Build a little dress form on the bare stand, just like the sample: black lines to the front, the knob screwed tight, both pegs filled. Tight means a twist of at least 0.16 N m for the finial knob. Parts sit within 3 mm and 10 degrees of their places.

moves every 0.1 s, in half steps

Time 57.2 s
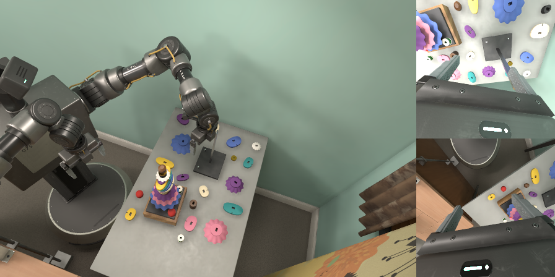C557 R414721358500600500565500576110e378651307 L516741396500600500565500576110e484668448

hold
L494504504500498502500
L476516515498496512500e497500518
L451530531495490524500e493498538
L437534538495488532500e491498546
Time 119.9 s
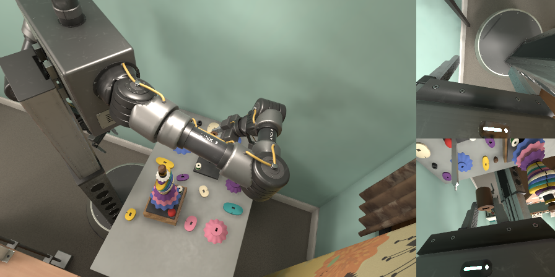C557 R524716395438576521468500405033e548649320 L396825442537593501460516410110e335708433

R533504596e541484596
R523514567e527496571
R514516541e514500543
R505512516e505502516
R502504504e502502504
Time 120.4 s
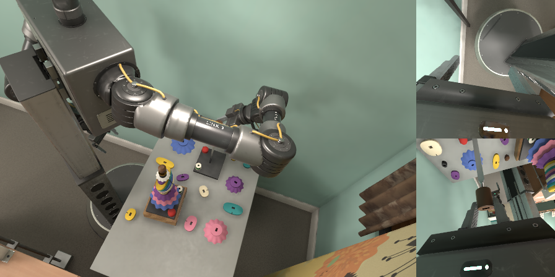C557 R529719408438576521468500405033e555647336 L396825442537593500460516410110e335708433

Re500502500
hold
hold
hold
hold
hold
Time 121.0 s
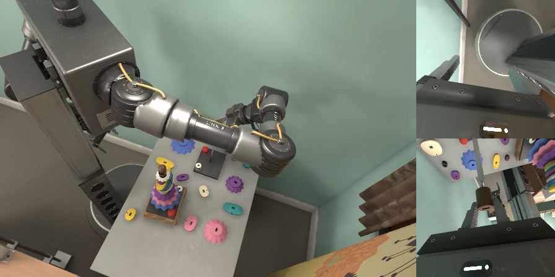C557 R529719408438576521468500405033e555647336 L396825442537593501460516410110e336708434

R500502500
R500506500
R500510500
R500512500
R500514500
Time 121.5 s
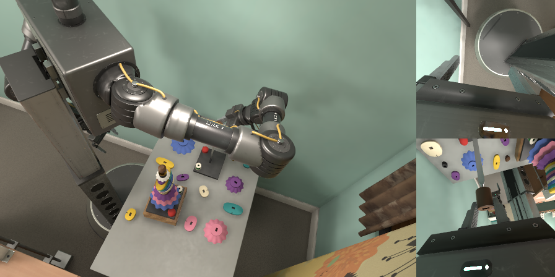C557 R529720407438576521468500405033e555648336 L396825442537593501460516410110e335708434

R500514500
R500512500
R500512500
R500512500
R500512500
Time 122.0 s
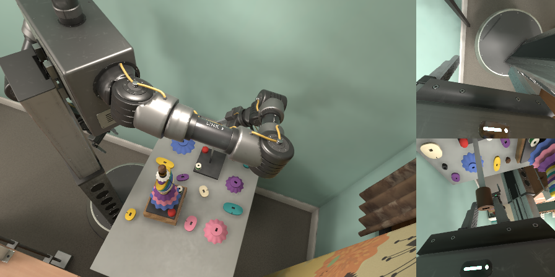C557 R529724407438576521468500405033e554650337 L396825442537593501460516410110e335708434

R500512500
R498512500
R498512500
R500508500
hold
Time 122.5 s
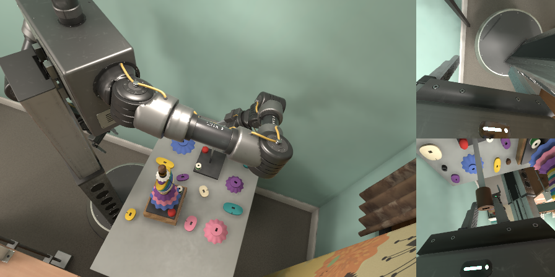C557 R529727407438576521468500405033e554651337 L396825442537593501460516410110e335708434

hold
hold
R500514500
R500534500
R500566500
R500590500
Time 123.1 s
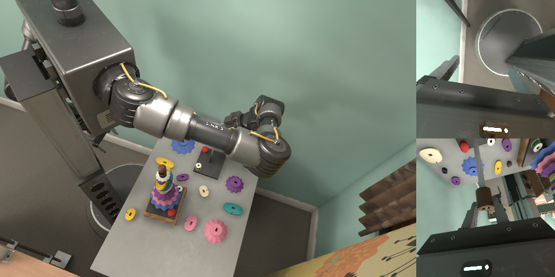C557 R529731407438576521468500405033e554654339 L396825442537593501460516410110e335708434

R500608502
R500616500
R500618500
R500618500
R500618500
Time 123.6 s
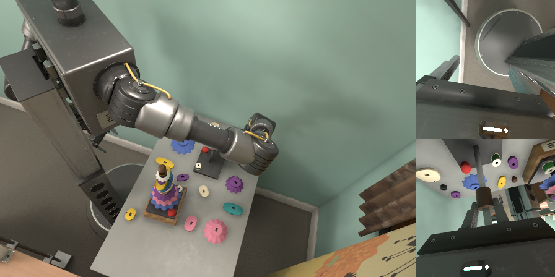C557 R529761408438575521468500405033e551670348 L396825442537593501460516410110e335708434

R500618500500500498500
R500616500
R500612500
R500592500
R500566502
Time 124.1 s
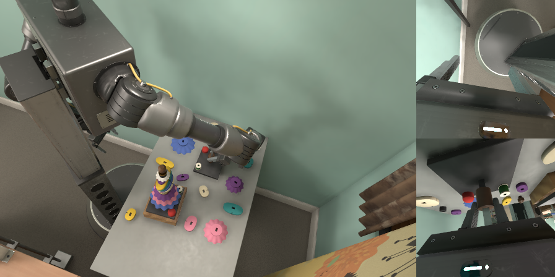C557 R529789407438575521468500405033e543686364 L396825442537593501460516410110e335708434

R502538502
R500518500500500498513
R502506500
hold
hold
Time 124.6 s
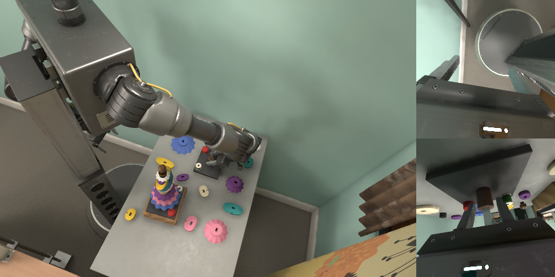C557 R529794408438576521468500405046e540690369 L396825442537593501460516410110e335708434

hold
hold
R506492498
R514482495
R531464489
R543450486500500500510
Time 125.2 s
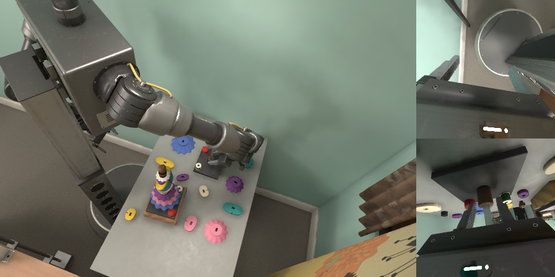C557 R532791407438576521468500405046e542687367 L396825442537593501460516410110e335708434

R551442482
R551448482e528456493
R541472486
R526494491
R510504496
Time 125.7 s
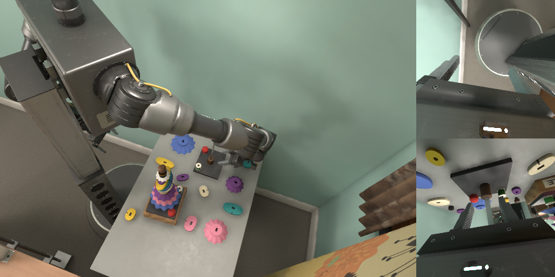C557 R542782403438576521468500405056e547680367 L396825442537593501460516410110e335708433

hold
hold
hold
B500500496
B500500483
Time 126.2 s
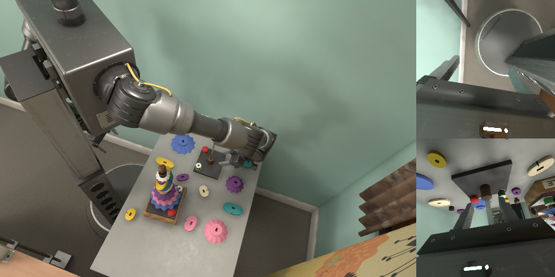C557 R543782402438576521468500405056e547680367 L396825442537593500459516410110e335708434

B500500465
R500500496 B500500449
B500500438
R500500496 B500500432
B500500433
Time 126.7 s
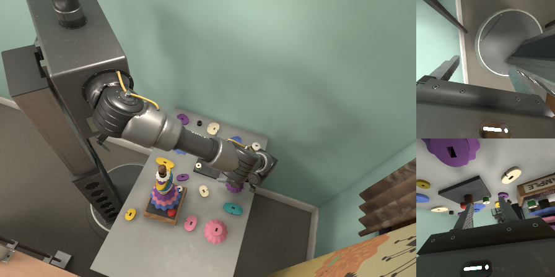C557 R541782381443576531453500412056e538680343 L403825444536593495446516418110e342708447

B500500441
B500500452
B500500467
R501500502
R501500504
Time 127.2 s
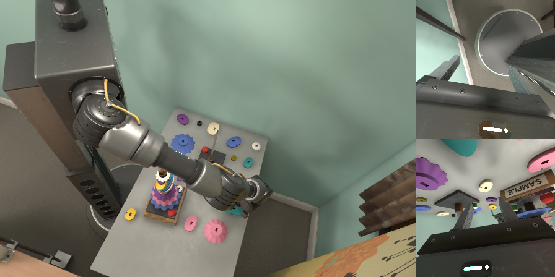C557 R536782359449576540438500421056e527680324 L410825444535593488432516428110e350708457

hold
hold
hold
hold
R492490502
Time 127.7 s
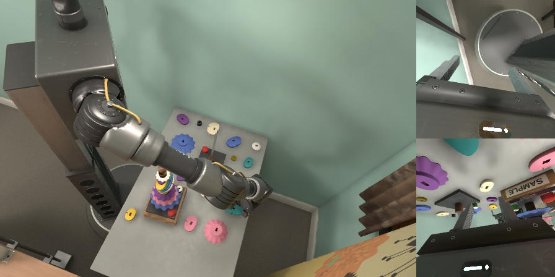C557 R536782360449576540439500421056e528680325 L410825444535593489432516428110e350708457

R481478508500498500500
R454470515496490495500
R430470525493478490500
R419476530488458479500
R424484533485440471503
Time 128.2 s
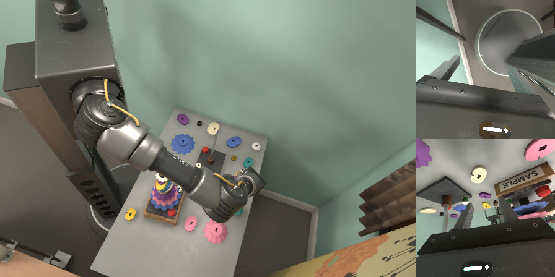C557 R524776364450581529451500413056e527674314 L410825444535593489432516428110e350708457

R435492536487430464500
R446496537491428461505
R452498535495428460500
R455498538499428461500e520496567
R459500543505428461500
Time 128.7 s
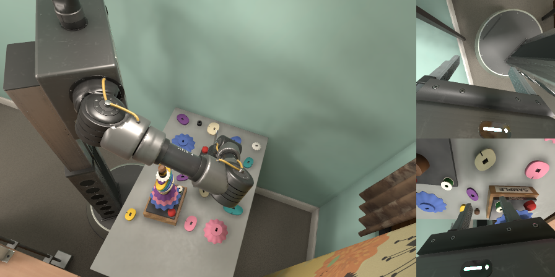C557 R510775373472596497510500401061e532672326 L410825445535593489432516428110e350708457

R462500549510428462504
R464502554515430464500
R466500560519430465500
R467502564524430468500
R470502569529430471504
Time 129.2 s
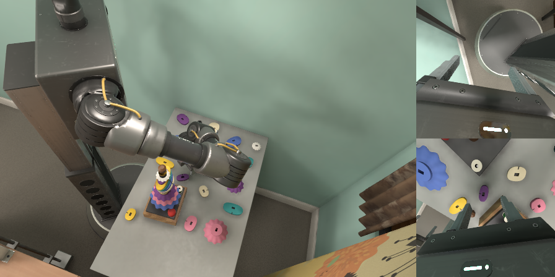C557 R502775385502600502561500421065e532676340 L410825445535593488432516428110e350708457

R473502571532430474500e488522493
R474502574533430478500
R476504576537430483500
R479504579540428488500e477526444
R483504578541428492500e476526447
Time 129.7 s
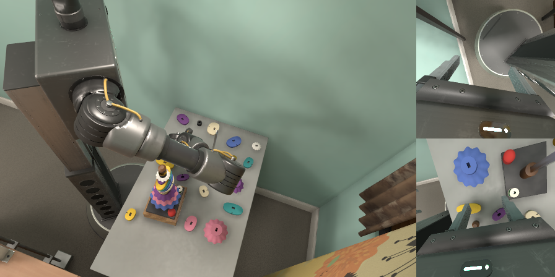C557 R494776405509593536597500476069e529682335 L410825445535593488432516428110e350708457

R486502581543428498500e481522470
R492506586544430502500e485522492
R496512593542430507500e491520526
R506524592533446507500e494520558
R513534586523462508500
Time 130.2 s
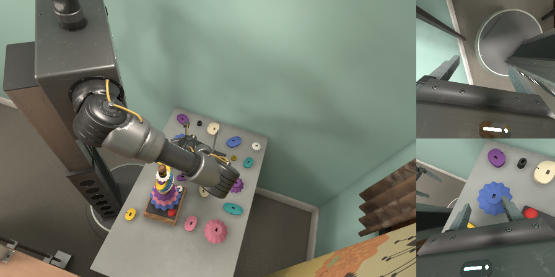C557 R492779426479576562594500533069e526687337 L410825444535593489432516428110e350708457

R514536561512480505500
R510530533
R505518509
hold
R502500499
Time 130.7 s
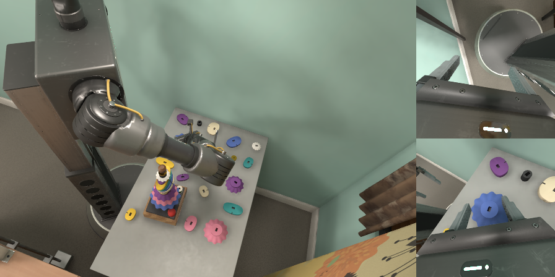C557 R494785435471572563591500542069e523691346 L410825444535593489432516428110e350708457

hold
hold
hold
hold
R500510500501500502500
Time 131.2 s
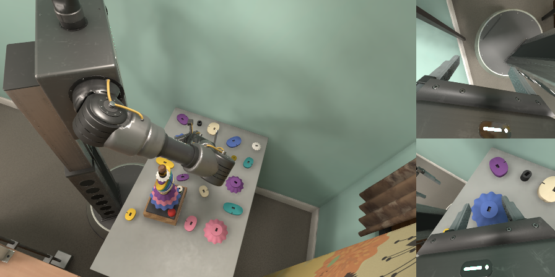C557 R494785435472572563591500541069e523691346 L410825445535593488432516428110e350708457

R501524502
R501544504501502502500
R502556506
R499550504
R501534502
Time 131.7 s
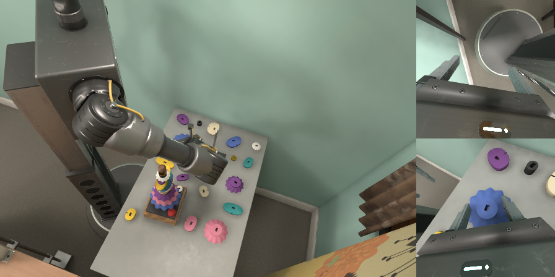C557 R494794436471571564591501541069e518697350 L410825445535593489432516428110e350708457

R502518499
R500510500
hold
hold
hold
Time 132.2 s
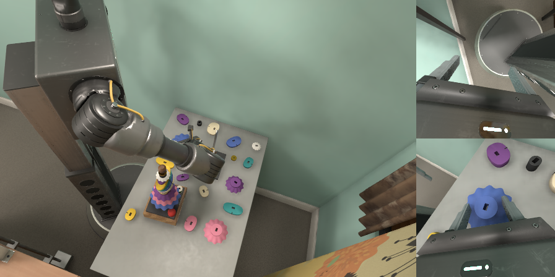C557 R494798436471572564591501541069e517699351 L410825445535593489432516428110e350708457

R499500498500500500479
hold
R500500500
hold
hold
R500500500500500500496
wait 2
R500484500
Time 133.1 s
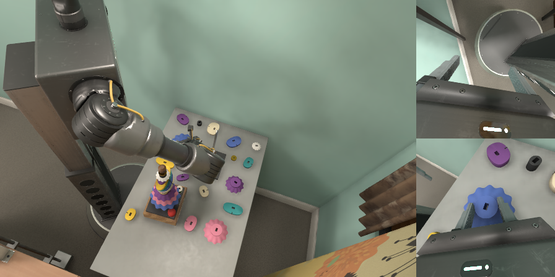C557 R494798436471572564591500541051e517699351 L410825445535593489432516428110e350708457

R500466500
R502432499
R504406499
R507382496
R508368493
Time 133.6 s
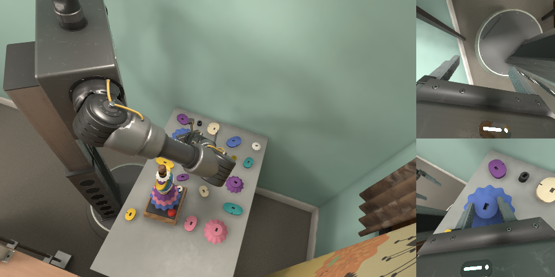C557 R495780435472572564592500540051e525688345 L410825445535593489432516428110e350708457

R514362490
R519364486500502500500e548408463
R526364482500506500500e542404459
R533366476501510502500e533404451
R540370472501512502500
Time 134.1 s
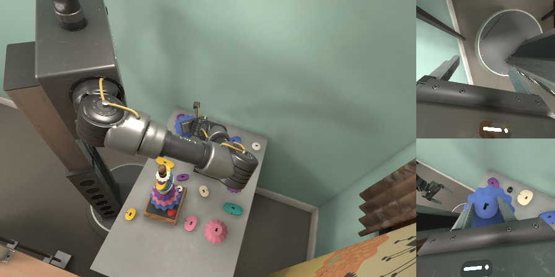C557 R499750432474572564593500538051e536666334 L410825445535593488432516428110e350708457

R546374466501514502500
R557382458500514500500
R565388452500514500500
R577404444500514500500e490412422
R588424437501514502500e480426416
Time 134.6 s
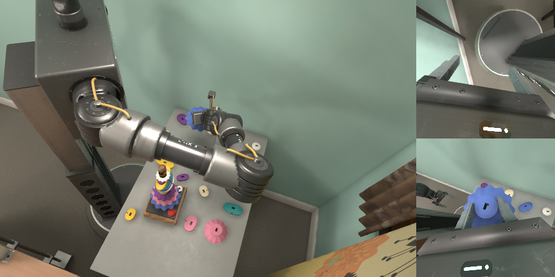C557 R512720422482572567596500526051e537643316 L410825445535593488432516428110e350708457

R589466434501512502500
R582504438500508500500
R558528456
R533530476
R512520492
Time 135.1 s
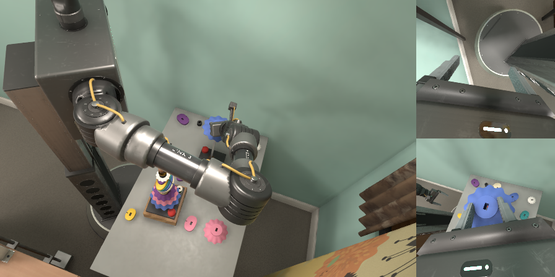C557 R531717408486571569598500520051e533640304 L410825444535593489432516428110e350708457

hold
hold
hold
hold
hold
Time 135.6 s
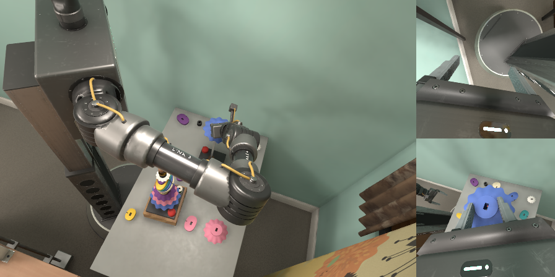C557 R531719407486572568598500519051e532641304 L410825444535593489432516428110e350708457

hold
hold
R499500502
R495504506
R493506506
R493508506
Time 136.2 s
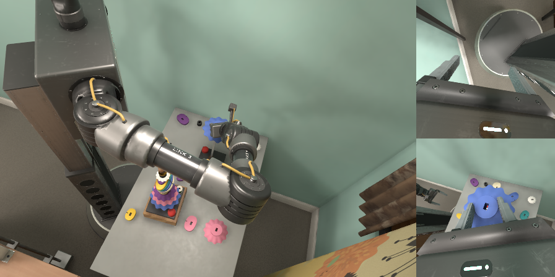C557 R531719408486572568598500519051e533641305 L410825444535593489432516428110e350708457

R497510503
R498512501
R499512498
R500510500
R500512500
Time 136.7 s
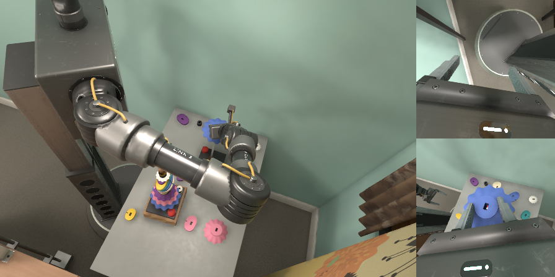C557 R530722408486572568598500519051e533643305 L410825445535593489432516428110e350708457

R500512500
R500512500
R500510500
R500512500
R498512501
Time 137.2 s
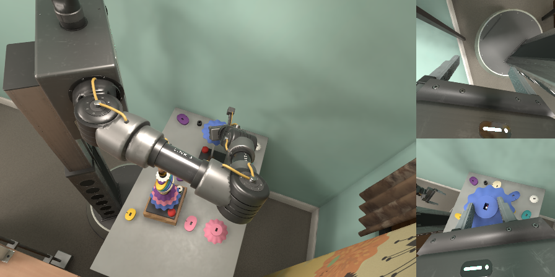C557 R531725408486572568598500519051e533645306 L410825445535593489432516428110e350708457

R498510501
hold
hold
hold
R500514500
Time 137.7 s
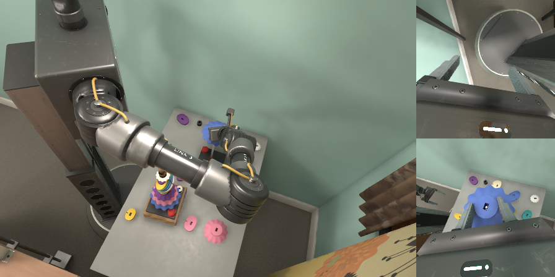C557 R530727408486572568598500519051e533646306 L410825445535593489432516428110e350708457

R500534500
R500566500e501538516
R500592500e501550525
R500612500
R499620498
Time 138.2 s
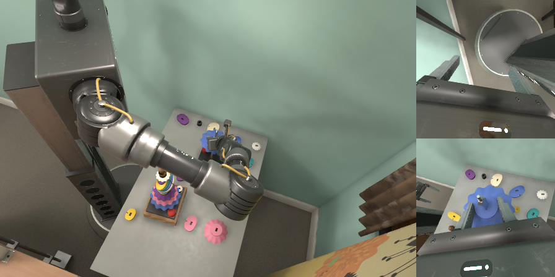C557 R530747409486572568598501520051e533656311 L410825444535593489432516428110e350708457

R499620498
R499618498
R500620500
R500614500
R500596500
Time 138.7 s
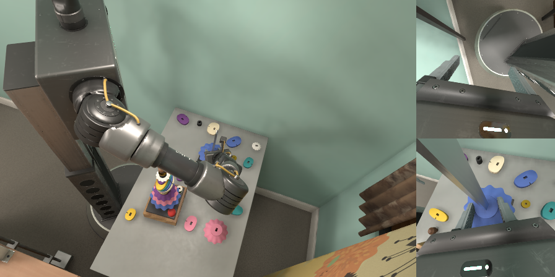C557 R530774408486571569598501520051e529676320 L410825445535593489432516428110e350708457

R499570498
R499538498
R499518498499500498514
R500506500500500500513
hold
